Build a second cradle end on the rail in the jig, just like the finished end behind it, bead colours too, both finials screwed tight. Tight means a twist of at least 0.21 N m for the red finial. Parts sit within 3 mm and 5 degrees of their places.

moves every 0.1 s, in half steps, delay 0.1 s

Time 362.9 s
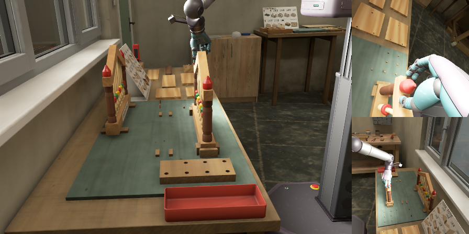C521 R522562590498599490524511596044t515517625i524576626m506577625r490540566l479539560e577459613

R502496498500362502500e549452544
R502496496500366502500
R502496498500378500500
R502498500500396500500t500506500i500494500m500495500e547474538
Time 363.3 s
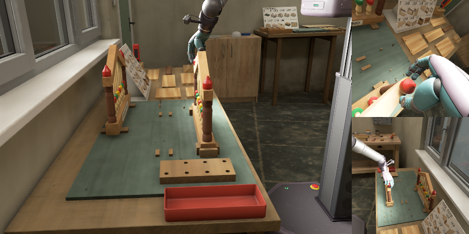C521 R522561590506599491445510583044t515517625i524576626m506577625r490540566l479539560e585450620

R502498500500432502500
R502498500498466502500i500494500m500495500
Rt500505500i500494500m500495500
Rt500505500i500494500m500495500
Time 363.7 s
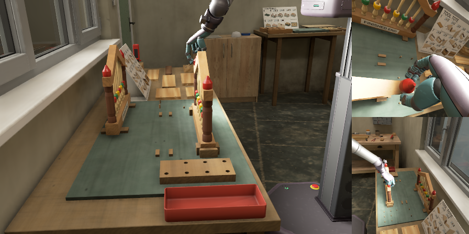C521 R522561590509599495413510548034t515523625i524571626m506572625r490540566l479539560e591447625

Rt500505500i500494500m500495500
Rt500502500i500494500m500495500
Rt500500499i499499499m500495500
Rt500507498i499496498m500499499
Rt501515496i499493498m500496498r500500498l500501498
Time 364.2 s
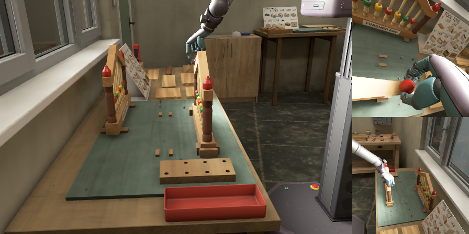C521 R522561590509599495412510547025t515525625i524565626m506566626r490540566l479539560e591447625

Rt502522494i499489498m500493497r500500497l501500497
Rt502522494i498489497m500491497l501500497
Rr500500497l501501497
R502500500r500500497l501500497
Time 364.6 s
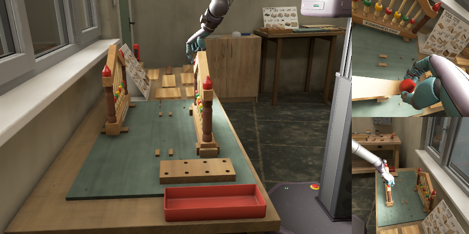C521 R522561590509599495412510547022t515528624i524564626m506566625r491540563l479539557e591447625

Rl500500498
Rr500500497l500500498
hold
Rr499501497l500501498
R502498500500506500500
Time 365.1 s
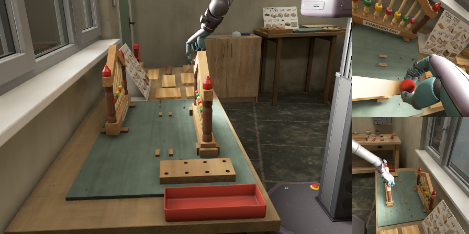C521 R522561590509599495412510547022t515528624i524564626m506566625r491540560l479539554e591447625

R502500500500532500500
R504500502500566500500r500501499l500501499
R504500502500602500500e455530466
R504500502500622498500
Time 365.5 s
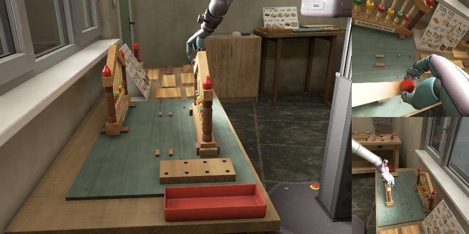C521 R522561590508599494418510556022t515528624i524564626m506566625r490540558l479540552e589448624

R506500502500620498500r500501499l500501499
R506500500500604498500e459542465
R506500500500568498500
R504500500500534498500r499502499
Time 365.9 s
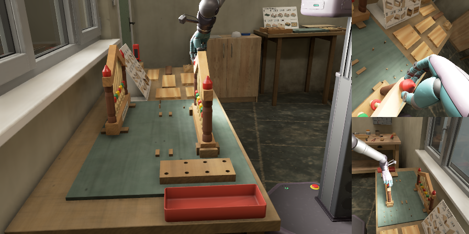C521 R522561590502599489478511597022t515527625i524564625m506565625r490542556l478542551e581453617

R504500500
R502500500500502500500
hold
hold
R504500500500532500500
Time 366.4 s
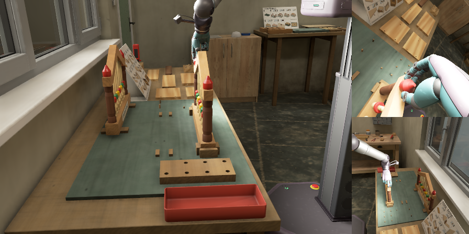C521 R522561590501599490493510599022t515527624i524564625m506565625r489543556l478542551e580456616

R504502500500568500500
R504502500500604500500
R504500500500622500500
R504500498498620498500
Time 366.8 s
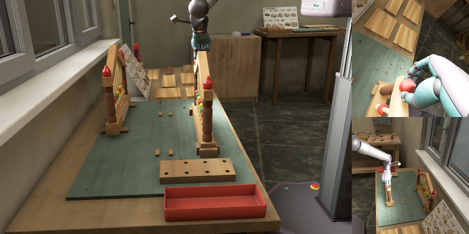C521 R522561590497599490525510596022t515527625i524564625m506565625r489543556l478542551e577459613

R504500498498606498500
R504500498498570500500
R504500498500536500500
hold
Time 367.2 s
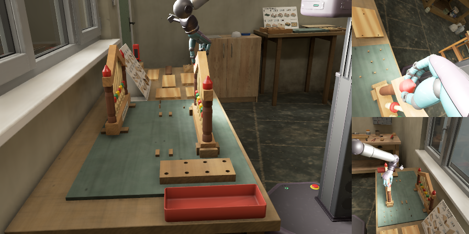C521 R522561590492599493578510562022t515527624i524564625m506565625r489543556l478542551e575466610

hold
hold
R502500498500532500500
R502502498500566500500e502534504
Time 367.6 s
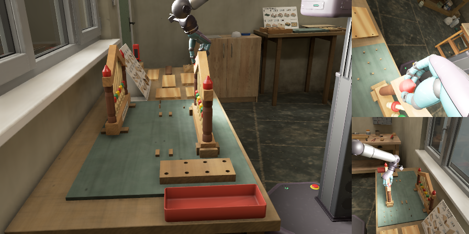C521 R522561590492599494581510558022t515528624i524564625m506565625r489543556l478542551e574466610

R502502498500604500500
R504502496498622502500
R504502496498622502500
R502500496498606500500t502516495i499493498m500493497
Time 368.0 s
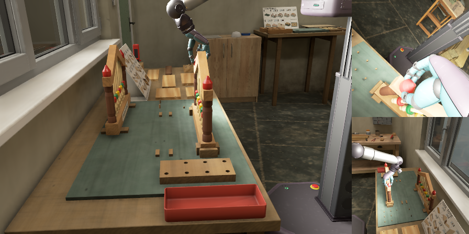C521 R522562590490599499599510512022t515527624i524564625m506565625r489543556l478542551e575472612

R502500496498570500500t501506499i500498499m500498499
R500500496500536500500t501499500i500502500m500501500
Rt502497500i499504500m500503500
Rt502495500i499505500m500504500
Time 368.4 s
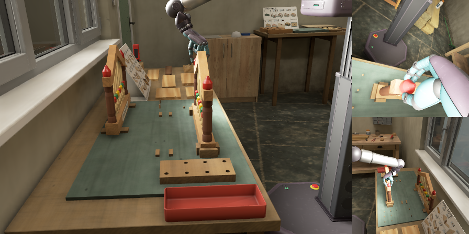C521 R522562590491600503593510464025t513526625i525564625m506567625r489543556l478542551e578475616

Rt502490500i500512500m500511500r500498504l501498503
Rt501492500i500512500m500508500l500499503
Rt500496500i500507500r500498507l501498505
Ri500501500r500500504l500499503
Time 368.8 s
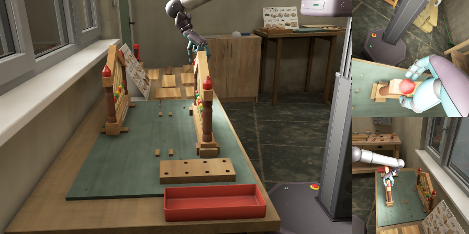C521 R522562590491600504593510463044t515517625i524576625m506576625r490542559l478541553e578475616

Ri500498500r500500504
R502498500500496500500l500500502
R502498500500472500500r500500502
R502498500500444500500r500500502
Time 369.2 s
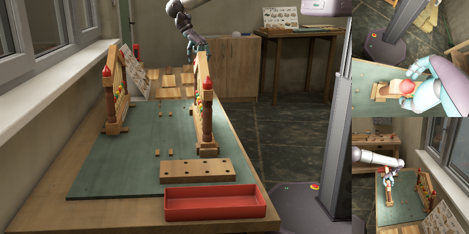C521 R522562590491599504593510464045t515517625i524577625m506577625r490541564l478540556e578475616

R502498500500412500500l501500502
R502498502500394500500r500499501
R502496502500384502500
R504496504500384500500
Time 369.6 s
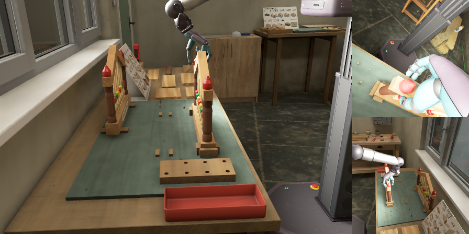C521 R522562590490599499599510507045t515517625i524576625m506577625r490541566l479540559e575472612

R502496502500394500500
R502498500502410500500l500499500
R500498500502442500500
R502498500500470500500
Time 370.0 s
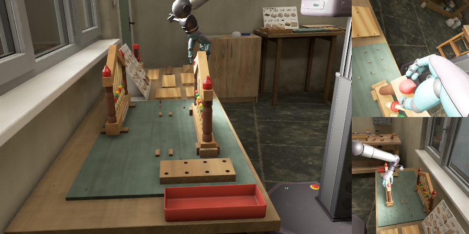C521 R522561590492599493575511565045t515517625i524576625m506577625r490540566l479539559e575466611

R502498500500492500500
hold
hold
hold
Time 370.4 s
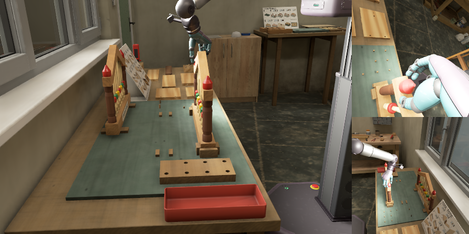C521 R522561590493599492566510574045t515517625i524576625m506577625r490540566l478539559e575464611

hold
R502500502
Rt500506500i500495500m500495500
hold
Ri500495500
Rt500505500i500495500m500496500
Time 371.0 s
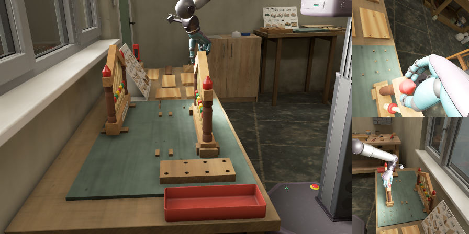C521 R522561590493599492566510574036t515522625i524572625m506572625r490540566l478539559e575464611

Rt500505500i500495500m500496500
Rt500505500i500495500m500496500
R504498500t500500499i500495500m500496500
Ri500495500m500496500
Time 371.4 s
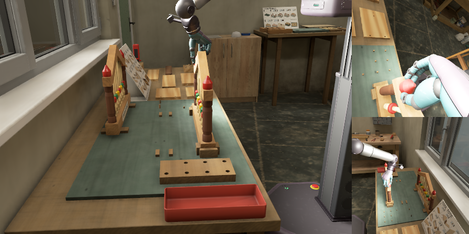C521 R522561590493599492566510574028t515525625i524567625m506568625r490540566l478539559e575464611

Ri500499500m500496501
Rm500495500
R502500500500504500500t500500501m500495500
R502500498500520500500t501511498i499493498m500495497r500500499
R502500498500538500500t502522494i498488496m499491495r500500497l501501498
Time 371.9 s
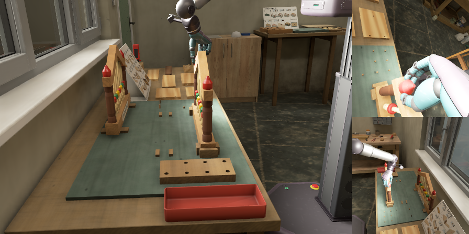C521 R522561590493599492567510574027t515523624i524565626m506564626r490540566l478539559e575464611

R502498498500556500500t503530490i498485495m499488494
R502498500500564500500t503522493i498489497m499490496r500500497l501501497
R504498498500568500500t505524492i498488496m500488495r500500497
R504498496500570500500t507527491i497488496m500486494l501500498
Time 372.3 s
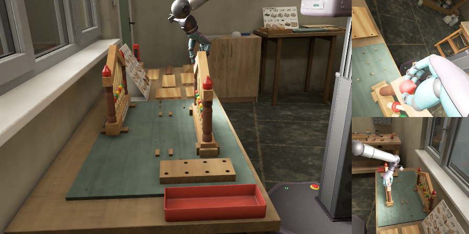C521 R522562590492599495584510553022t512526624i524561625m506564625r490540563l479540557e575467611

R502496496500566500500t508530489i497486495m499484493r500500497l500500498
R502496496500560502500t509530489l500500498
R502496496500540502500r500501497l500500498
Rt511530489l500501498
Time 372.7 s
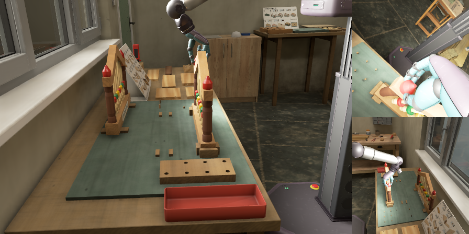C521 R522562591490600499598510516021t510526624i524561625m506564625r490540560l479540554e575471611

hold
Rt513531489r500501498l500501498
hold
R502498496498504502500
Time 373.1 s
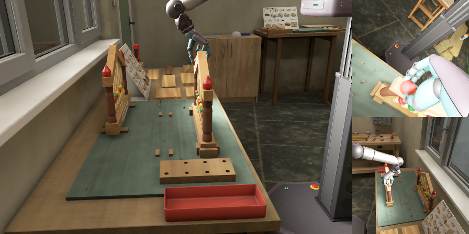C521 R522562591490600500599510508021t510526624i524561625m506564625r490541557l478541552e575471612

R502498496498516502500t514531488r500502499l500501500
R502498496498532502500
R502498494500546500500e510520512
R502498496500556500500
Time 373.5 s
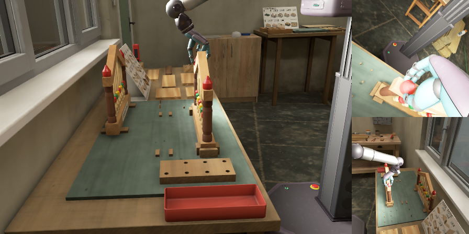C521 R522562590490599500599510503021t511526624i524561625m506564625r490543556l478542551e576472612

R502498496500556500500
R500496496500550502500t515531488i497486495
R500496496500534502500
Rt517531488i496485494
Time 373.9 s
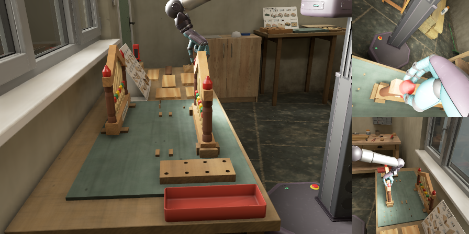C521 R522562590491600504595510470021t509527623i525561625m505564625r490543556l478542551e578474615

R502498496498506502500
hold
hold
Rt508523492i497489496m500487495
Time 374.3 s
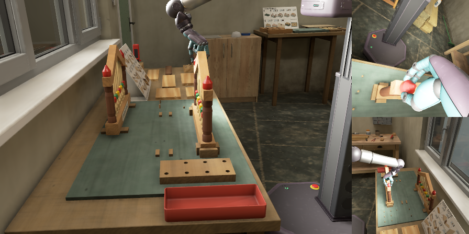C521 R523562590491600504593510463021t516527624i525561625m505564625r490543556l478542551e578475616

Rt503508498i499496499m500496498
Rt500499500i500501500m500501500
Rt500497500i500503500m500503500
Rt500496500i500505500m500505500
Rt500490500i500514500m500512500r500498504l501498503
Rt500492500i500515499m501509500l500499503
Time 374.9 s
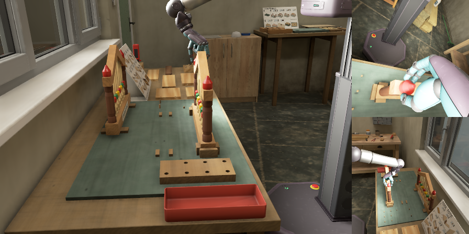C521 R522561590491600504592510463027t515523624i525564625m505567625r490543556l478542551e579475616

Rt500496500i498510500r500498507l501498505
Ri498502500r500500504l500499503
Rt500501500r500500504
R502498500i500498500l500500502
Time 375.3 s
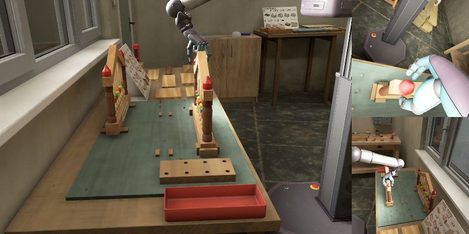C521 R522561590491599504592510463047t515516624i524578625m506576625r490541562l478540555e579475616

Rr500500502
R502498500500496500500r500500502
R502500500500472500500l501500501
R502500500500444500500r500499501
R502498500500422500500l500500501
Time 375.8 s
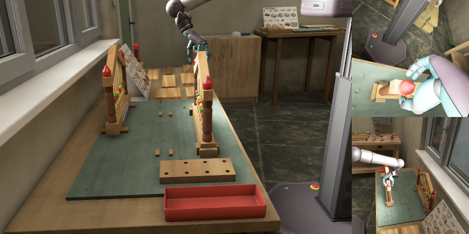C521 R522561590490599503594510467045t515517624i524576625m506576625r490541565l478540558e578474616

R502496500500418500500t500505500i500495500m500495500
R502496500500442500500
R504498500500470500500i500495500m500495500
Rt500503500i500495500m500495500
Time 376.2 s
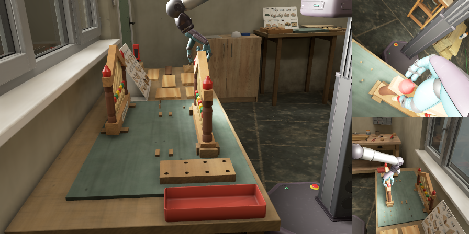C521 R522561590490599498599510510038t515520624i524573625m506573625r490540566l478540559e575472612

Rt500503500i500496500m500495500
Rt500503500i500495500m500495500
Rt500504500i500495500m500495500
Rm500495500
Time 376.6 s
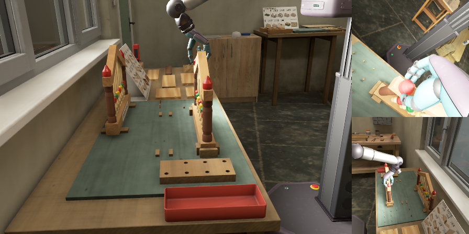C521 R522561590490599498598510514029t515523624i524567625m506567625r490540566l478540559e575471612

Rt500499500i500495500m500495500
Rt500506499i499497499m500497499
Rt501519495i499492497m500492496r500500498l501500498
Rt503531489i498488495m499488493r500500497
Rt503532488i498486495m499486493l501500497
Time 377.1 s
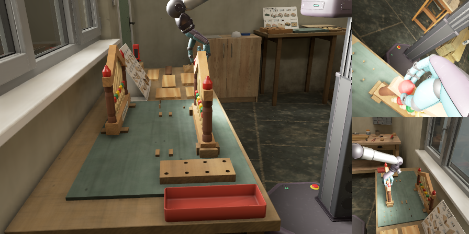C521 R522561590490599498598510514024t515525624i524564625m506563625r490540566l478540559e575471612

Rt503532488i498485495m499485493r500500497
R502498498500502500500r500500497l500500498
R502498498500518500500t501524493i498489497m500488496r500500497l500500498
R502500498500536500500t501522494i498490497m500489496r500500497l500501498
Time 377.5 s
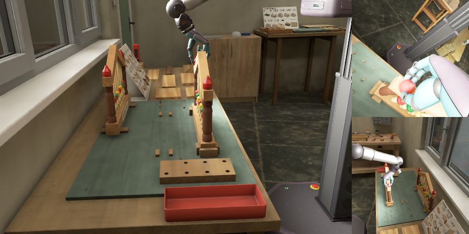C521 R522561590490599498599510514022t516526624i524563625m505563625r490540562l479540556e575471612

R502500498500552500500r500500497l500501498
R502500498500560500500t503523493i498489497m500487495l500501498
R502500496500562500500t506527491i497488496m500486494r500501498l500501498
R500498496500556502500t509530489i497488496m500484493l500501498
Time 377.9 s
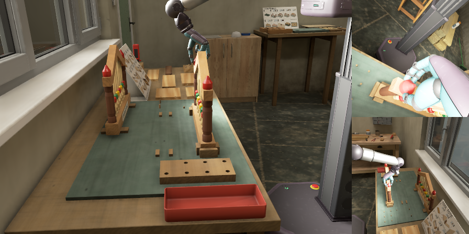C521 R522561590490600501599510493022t512526624i524562625m506564625r491540559l479541553e576473614

R500498496500538502500t512531488i497488495m499482492
Rt515531488r499501499
Rt517531488m498481491
Rt519531488r499501499
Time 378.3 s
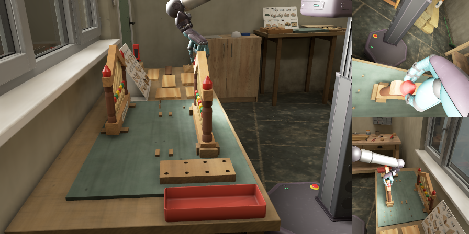C521 R522561590491600504593510464021t506527623i524560625m507565626r490541557l478542551e578474616

hold
Rt514524493i497490497m499485494
Rt504508499i499496499m500495499
Rt499499500i499500500m500501500
Rt499497500i500502500m500504500
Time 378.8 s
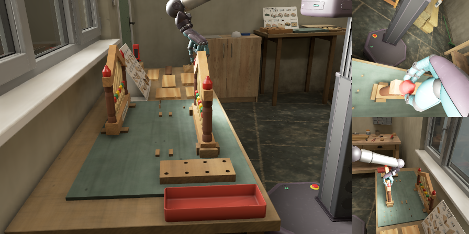C521 R522561590491600504593510464022t507527623i525562625m506565626r490542556l478542551e578474616

Rt500495500i499504500m500506500
Rt505488500i500514499m500513499r500500503l500498504
Rt507491501i500515500m500509500r500499504l500499503
Ri499511500r500499507l501498506
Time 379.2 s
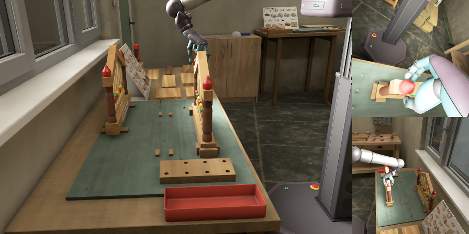C521 R522561590490599504593510463041t509518624i525572625m506575625r490541558l478540553e578474616

Rt504500500i499502500l501499504
Rr500500504l500500503
Rt502501500i500498500l500500502
Rr500500502
hold
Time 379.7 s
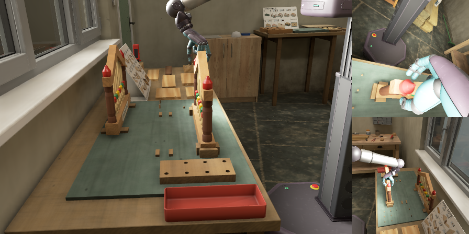C521 R522561590490599504592510463046t515516624i524577625m506578626r490541565l478539559e578474616

Rl501500501
R502496500
R500484500
R498468500
R498446498
R504430500t500494500i500506500m500505499
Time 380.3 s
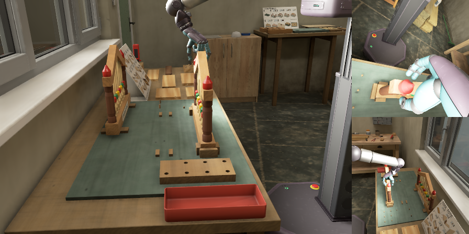C521 R522559590490599504592510463046t515516624i524577625m506578626r490541566l479539559e579473616

R516416513
R531408529m500505500
R548410546t500492500i500508500m500508500
R560416556
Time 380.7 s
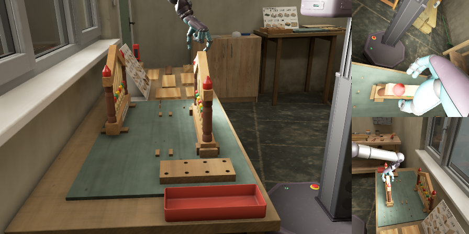C521 R523546592490599504592511463057t515511624i524583625m507583625r490541566l479539559e582465620

R566424562
R564428562
R554440552
R541452539
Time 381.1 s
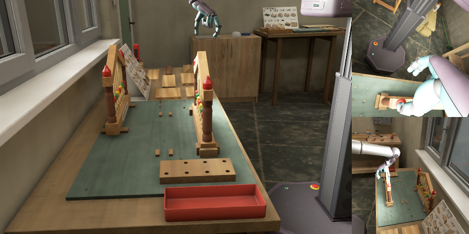C521 R534532602490599504592511463069t515505624i524589625m507589625r490541566l479539559e593454629

R523472523
hold
hold
hold
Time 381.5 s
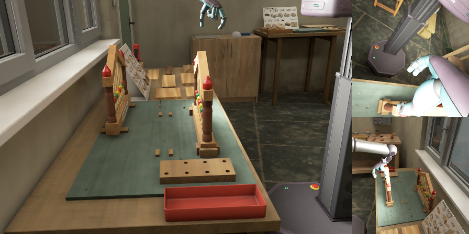C521 R539526608490599504592511463070t515505624i524589625m507589625r490541566l479539559e599450633

hold
hold
hold
R504500498
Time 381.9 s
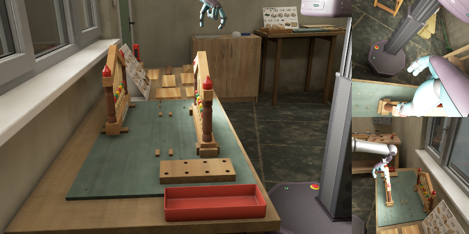C521 R539526608490599504592510463070t515505624i524589625m507589625r490541566l479539559e599450633

hold
hold
hold
R502498498
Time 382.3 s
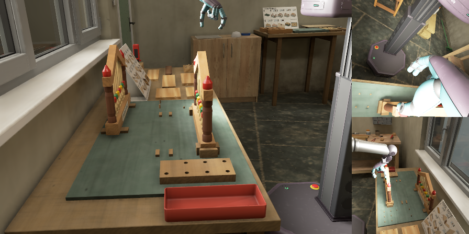C521 R539526607490599504592510463070t515505624i524589625m507589625r490541566l479539559e599450633

done
